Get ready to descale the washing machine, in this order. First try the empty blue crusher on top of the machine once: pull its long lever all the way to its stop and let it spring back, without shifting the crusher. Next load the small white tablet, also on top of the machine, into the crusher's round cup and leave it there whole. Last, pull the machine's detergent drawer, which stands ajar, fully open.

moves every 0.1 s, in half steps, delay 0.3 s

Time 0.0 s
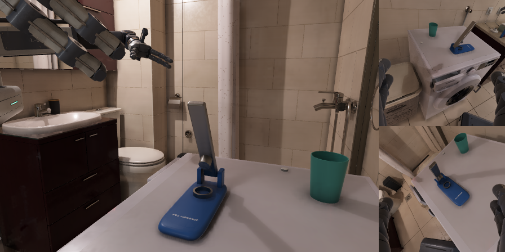C512 R469490313555556562548540422126t500425646i512574647m488574647e421461295 L463490484552540425422487439126t500575645i512426647m488426647e412468514

R498498500 L498498500
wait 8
R500498502t500501500i500499500m500499500
R507500508497502504500t500509500i500491500m500491500
R513502515494504507500t500512500i500488500m500488500
R525506528490506510500t500511500i500489500m500489500
R535510538487508516500t500508499i500490499m500490499
R549512551481512521500t500507500i500489500m500489500
R555516558477516524500t500506500i500489500m500489500
R556518565475518523500t500506500i500495500m500495500
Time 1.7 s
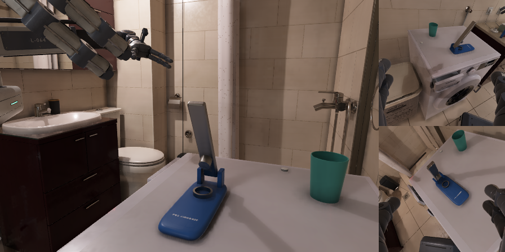C512 R473491317554562558543538418106t500437646i512561647m488561647e425459301 L463490484552540425422487439126t500575645i512426647m488426647e412468514

R556520567475520521500t500507500i500496500m500496500
R553522568474522519500t500504500i500500499m500500499
R549522567472522517500t500504501i500493500m500493500
R543522566472522515500t500499500i500498500m500498500
R539522565472520515500t500501499i500498500m500498500
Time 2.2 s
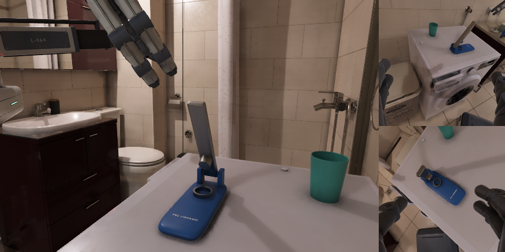C512 R486496332547581536524528407086t500447646i512550647m488550647e439454324 L463490484552540425422487439126t500575645i512426647m488426647e412468514

R533522558475518513500t500513499i500491500m500491500
R527518548478516510500t500503500i500501500m500501500
R519512535485512505500
R512506523489508504500
R504502511
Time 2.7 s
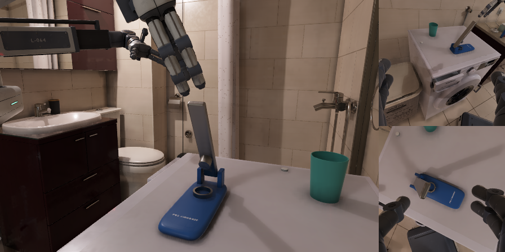C512 R497503347539592508505507400072t500454646i512544647m488544647e450454348 L463490484552540425422487439126t500575645i512426647m488426647e412467514

hold
hold
hold
hold
hold
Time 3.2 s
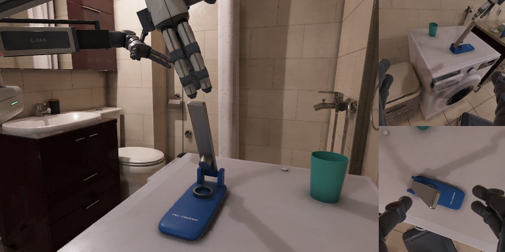C512 R499504351538593500500500400079t500451646i512548647m488548647e452455353 L463490484552540425422487439126t500575645i512426647m488426647e412468514

hold
R496496497
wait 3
R502506498
R507514497500498500500
R509526496500496500500
R510534490500496500500
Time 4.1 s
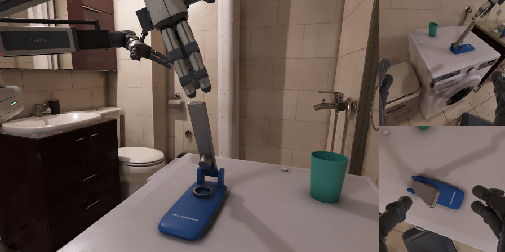C512 R499504350538593500500500400079t500451646i512548647m488548647e452455353 L463490484552540425422487439126t500575645i512426647m488426647e412468514

R508542481498496500500
R501544474498496500500
R491544463
R483544454
R478550446
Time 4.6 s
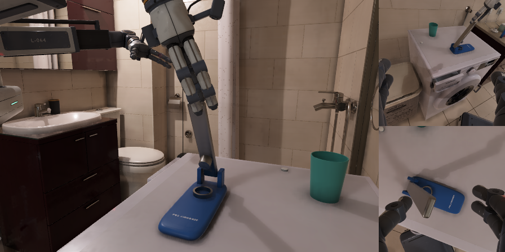C512 R501511348537593501502500400079t500451646i512548647m488548647e454460351 L463490484552540425422487439126t500575645i512426647m488426647e412468514

R477556446
R477564452
R480566457t500500499
R483564466500500500500
R487558473
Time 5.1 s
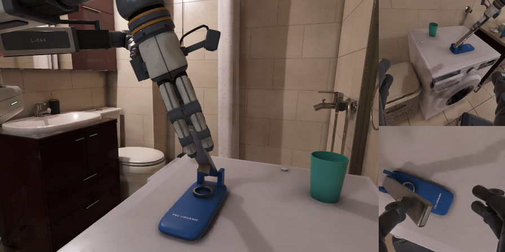C512 R497526336537593501504500400079t500451646i512548647m488548647e450473341 L463490484552540425422487439126t500575645i512426647m488426647e412468514

R491548484
R494534489
R495520493
R497510495
R498504500
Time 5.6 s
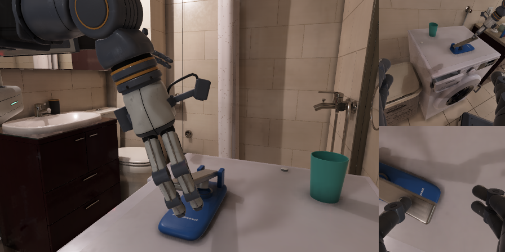C512 R494541329537593501504500400080t500451645i512548647m488548647e448484336 L463490484552540425422487439126t500575645i512426647m488426647e412468514

Rt500500501
hold
Rt500500501
hold
hold
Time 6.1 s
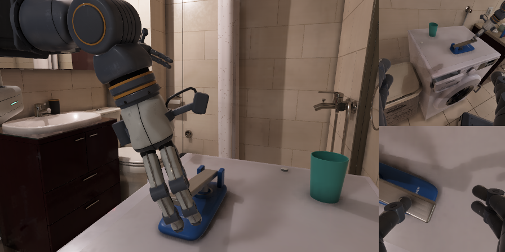C512 R494543329537593501504500400080t500451646i512548647m488548647e448485336 L463490484552540425422487439126t500575645i512426647m488426647e412468514

R498500500
R498504500
R498508500
R500508500
R500508500t500500499
R500508500
R498510500
R498510500
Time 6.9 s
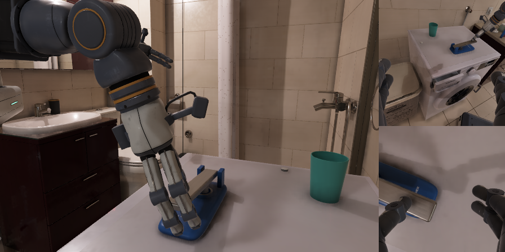C512 R494545329537593501504500400080t500451646i512548647m488548647e448486336 L463490484552540425422487439126t500575645i512426647m488426647e412468514

R498510500
R498510500
R498510500
R500508500
R498498500t500500501
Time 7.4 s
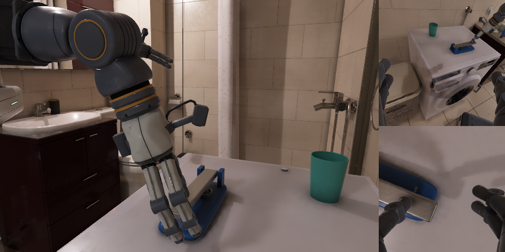C512 R494547329537593501504500400079t500451645i512548647m488548647e448489336 L463490484552540425422487439126t500575645i512426647m488426647e412468514

hold
hold
R500498500
hold
hold
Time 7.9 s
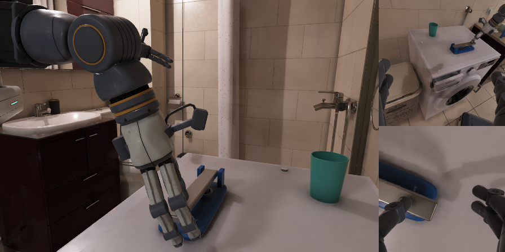C512 R494548329537593502504500400080t500451645i512548647m488548647e448489335 L463490484552540425422487439126t500575645i512426647m488426647e412468514

R502478502
R503456505
R505430513
R508418520500498500500
R511410533
R518412543
